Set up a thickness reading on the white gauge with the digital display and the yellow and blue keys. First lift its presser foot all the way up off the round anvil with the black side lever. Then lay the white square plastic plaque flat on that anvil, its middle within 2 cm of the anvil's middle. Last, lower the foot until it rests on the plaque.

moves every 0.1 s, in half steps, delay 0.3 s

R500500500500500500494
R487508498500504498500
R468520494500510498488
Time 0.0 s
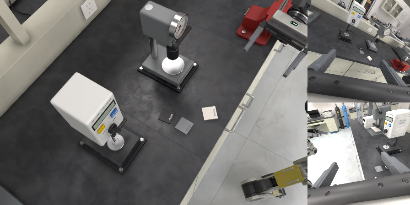C562 R559661358437533430424491564108e630704411 L550673251438528573567471568110e584723181

R443536489501516496500
R422550487501522494487
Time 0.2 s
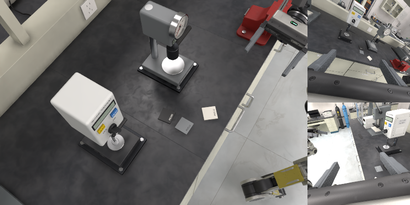C562 R558661358436533430425492565104e630703411 L550673251438528573567471568110e584723181

R409558485500526492500
R407562484500530492488
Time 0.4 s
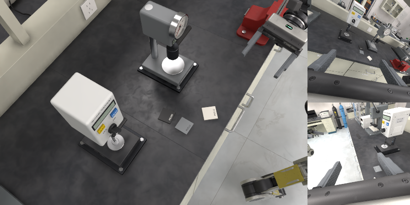C562 R552665356433534434428492569092e631702411 L550673251438528573567471568110e584723181

R407562484500530492500e471460510
R407562484500528492488e449458512
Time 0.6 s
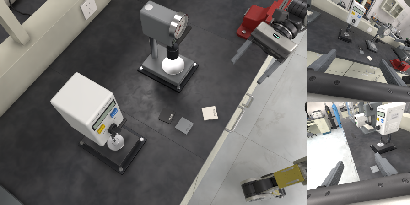C562 R543671355428536441435494576079e630699411 L550673251437528573567471568110e584723181

R405562484500528492500e431460513
R407562484500530492488e412470511
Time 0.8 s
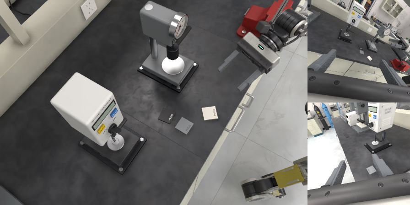C562 R533678353423539449443496582067e628694412 L550673251437528573567471568110e584723181

R407560486500530492500e395488506
R407560486500530492487
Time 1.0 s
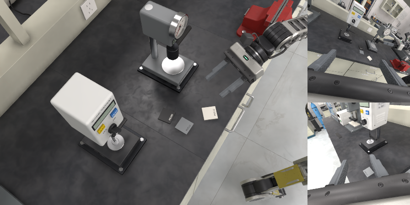C562 R523684351420542457452498588055e620690414 L550673251437528573567471568110e584723181

R407560486500530492500
R407560486501530494488
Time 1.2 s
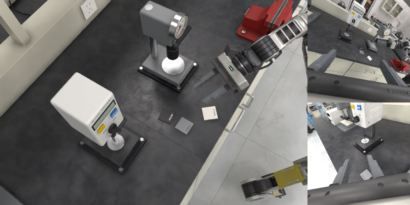C562 R513691350417545466461499592043e609688415 L550673251437528573567471568110e584723181

R407560486501530494500
R407562486500530492490
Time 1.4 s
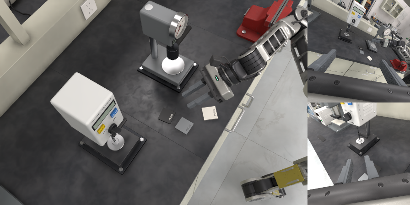C562 R503698348416547474471500596030e596690414 L550673251437528573567471568110e584723181

R407562486500530492500
R409562485500530492494
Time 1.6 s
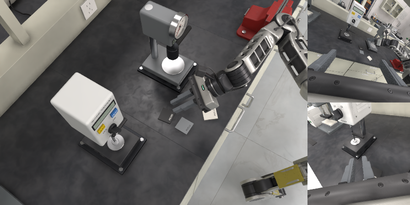C562 R493704346415549483481500598018e584694410 L550673251437528573567471568110e584723181

R422552487501526494500e422528444
R441540489501520496500e442514452
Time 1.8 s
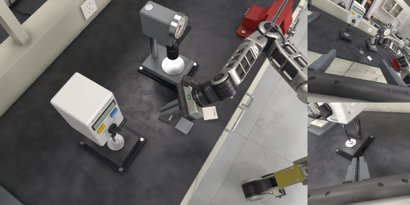C562 R483711345415552492492501600006e573698405 L550673251437528573567471568110e584723181

R464524495502514498500
hold
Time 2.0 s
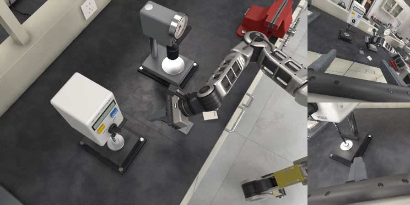C562 R474717343416555501501501600000e564701399 L550673251437528573567471568110e584723181

R496502501
hold
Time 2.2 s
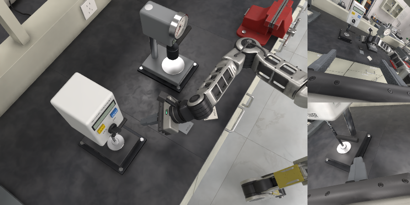C562 R470720342417556505506500600000e560702395 L550673251437528573567471568110e584723181

hold
hold
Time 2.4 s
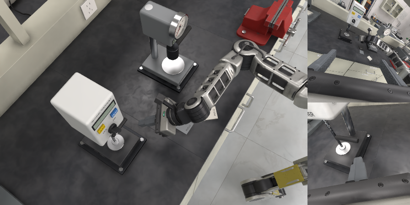C562 R470720342417556506507500600000e559702395 L550673251437528573567471568110e584723181

R480504500
R457508500
R445510499500498498500
R445506499
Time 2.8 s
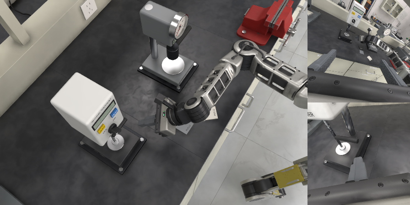C562 R469720342417556506507500600000e559702394 L550673251437528573567471568110e584723181

R461490498
R482474500
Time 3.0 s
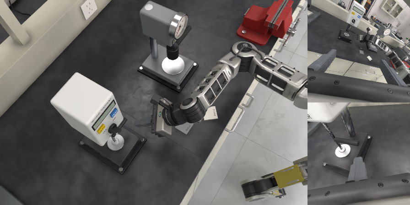C562 R464721342417556506507500600000e556703391 L550673251438528573567471568110e584723181

R494460499
R498456500
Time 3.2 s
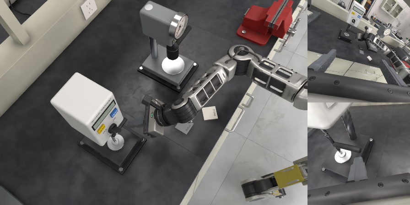C562 R457721342418557505506500600000e554703389 L550673251438528573567471568110e584723181

R498458500
R498462500
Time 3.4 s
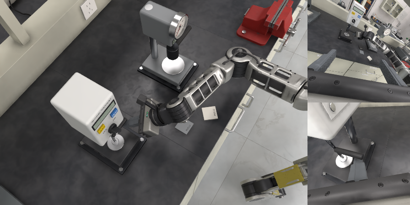C562 R457719342418557505506500600000e553702388 L550673251438528573567471568110e584723181

R498476500
hold
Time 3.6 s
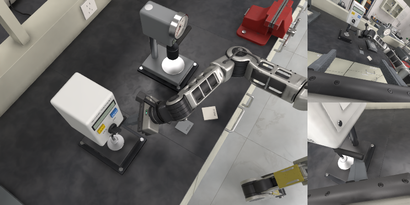C562 R457714342418557505506500600000e552701388 L550673251438528573567471568110e584723181

hold
hold
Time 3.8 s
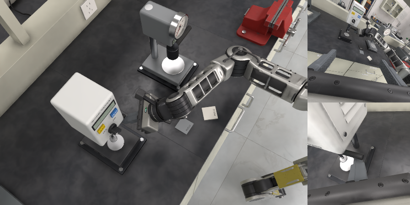C562 R457710342418557505506500600000e552700387 L550673251438528573567471568110e584723181

R498496500
R498494500
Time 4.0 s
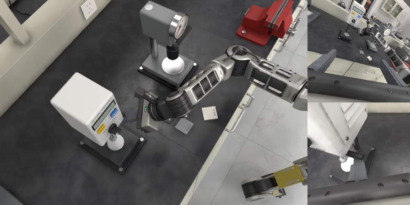C562 R457710342418556505506500600000e552700387 L550673251438528573567471568110e584723181

hold
R498494500
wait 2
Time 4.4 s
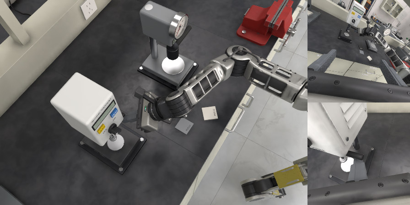C562 R457710342418557505506500600000e552700387 L550673251438528573567471568110e584723181

R520496498
R544498497500502502540
R573504500500508502540
R588512501500516500540
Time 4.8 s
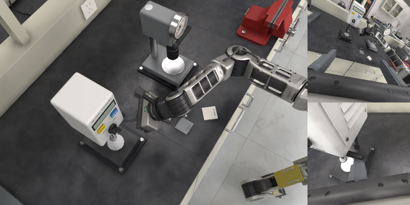C562 R457710342418557505506500600000e552700388 L550673251438528573567471568110e584723181

R586516503500526500540
R575516508500534498534e497498496
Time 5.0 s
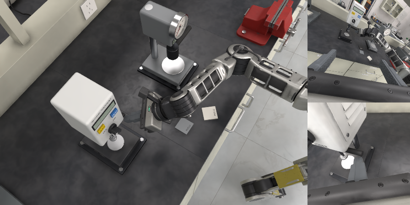C562 R463710342417556506508500600018e555700391 L550673251438528573567471568110e584723181

R563518508500538498500
R557516509500538498500
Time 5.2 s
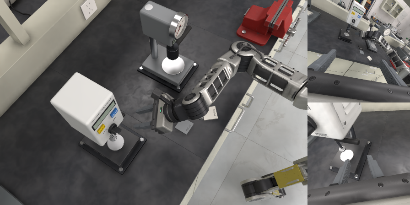C562 R473711342418556512514500599057e557701393 L550673251438528573567471568110e584723181

R557518509500538498500e479492478
R555516510500538500500e479480478
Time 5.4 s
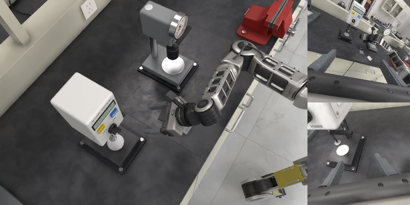C562 R480713343420556522527500596077e556700392 L550673251438528573567471568110e584723181

R550514506500534500500e482476481
R544512504500530498500e482458483
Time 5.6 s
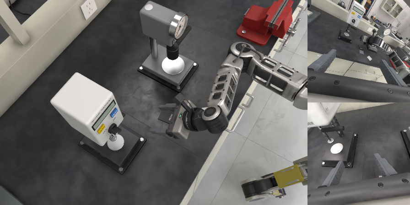C562 R488715344425556536543501590077e554700390 L550673251438528573567471568110e584723181

R543514502500528498500e486422482 Le502500498
R546514505500532498500e489398476
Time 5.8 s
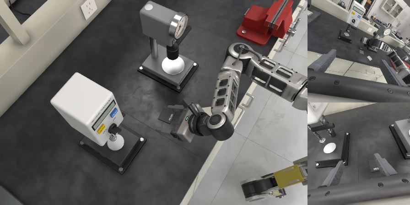C562 R492716345429556543552501585077e552698388 L550673251438528573567471568110e584723181

R551512508500534498500e491400465
R555514510500536498500e494410460
